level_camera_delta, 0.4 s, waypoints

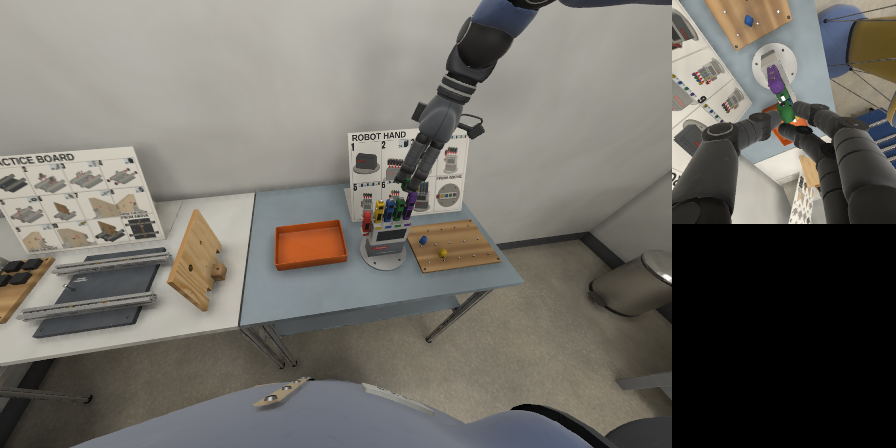R 163 327 428, -26 96 -8, -32 -16 -93, 3, tips 0 -14 176, 15 19 178, -15 3 175. Base. Camera 613, 0 75 66, 100 0 0

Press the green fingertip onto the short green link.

R498523499500500501497t500506498i500490497m500500500 B500500500
